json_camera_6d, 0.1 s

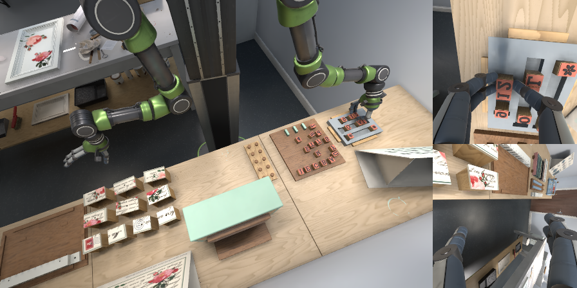R -552 76 828, -61 64 47, -64 -5 -77, 126, tips 0 -75 146, 12 74 147, -12 74 147. L 742 -157 1018, 10 41 91, 33 85 -42, 23, tips 0 20 145, 12 -20 147, -12 -20 147. Base. Camera 1799, -10 -45 -89
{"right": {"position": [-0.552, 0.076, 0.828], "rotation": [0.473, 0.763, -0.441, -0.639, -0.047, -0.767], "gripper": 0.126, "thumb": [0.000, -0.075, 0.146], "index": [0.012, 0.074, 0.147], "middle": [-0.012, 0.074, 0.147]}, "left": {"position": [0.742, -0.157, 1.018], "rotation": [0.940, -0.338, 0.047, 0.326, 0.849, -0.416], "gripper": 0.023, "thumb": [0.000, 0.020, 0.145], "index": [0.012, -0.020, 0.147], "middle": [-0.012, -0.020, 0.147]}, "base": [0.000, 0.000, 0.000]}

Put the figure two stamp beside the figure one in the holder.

{"right": {"position": [-0.552, 0.076, 0.828], "rotation": [0.473, 0.763, -0.441, -0.640, -0.046, -0.767], "gripper": 0.126, "thumb": [0.000, -0.075, 0.146], "index": [0.012, 0.074, 0.147], "middle": [-0.012, 0.074, 0.147]}, "left": {"position": [0.743, -0.157, 1.020], "rotation": [0.940, -0.338, 0.048, 0.327, 0.849, -0.416], "gripper": 0.008, "thumb": [0.000, 0.015, 0.144], "index": [0.012, -0.014, 0.145], "middle": [-0.012, -0.014, 0.145]}, "base": [0.000, 0.000, 0.000]}
